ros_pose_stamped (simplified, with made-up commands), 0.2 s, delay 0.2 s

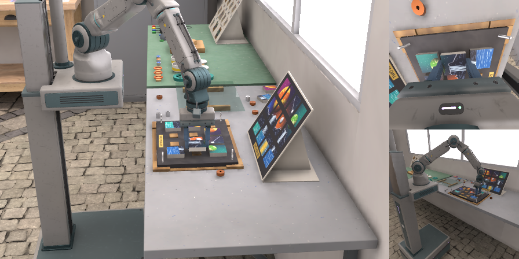R 413 -453 55, 0 0 -100, -100 4 0, 55. Base. Camera 228 -2016 822, 10 90 -41, 99 -11 0
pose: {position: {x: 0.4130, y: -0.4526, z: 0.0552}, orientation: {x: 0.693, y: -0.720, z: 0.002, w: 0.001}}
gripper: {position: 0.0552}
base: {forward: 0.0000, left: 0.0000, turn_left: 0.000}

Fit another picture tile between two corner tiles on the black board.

pose: {position: {x: 0.4134, y: -0.4520, z: 0.0532}, orientation: {x: 0.694, y: -0.720, z: 0.002, w: 0.001}}
gripper: {position: 0.0470}
